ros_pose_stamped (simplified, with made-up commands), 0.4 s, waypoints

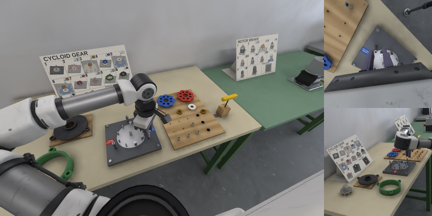R 556 -80 80, -1 1 -100, -77 64 1, 25. Base. Camera 246 -27 535, 66 -24 -72, -34 -94 0
pose: {position: {x: 0.5564, y: -0.0799, z: 0.0799}, orientation: {x: 0.424, y: -0.906, z: -0.004, w: 0.003}}
gripper: {position: 0.0247}
base: {forward: 0.0000, left: 0.0000, turn_left: 0.000}

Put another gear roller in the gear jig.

pose: {position: {x: 0.5646, y: -0.2473, z: 0.0792}, orientation: {x: 0.425, y: -0.905, z: -0.003, w: 0.000}}
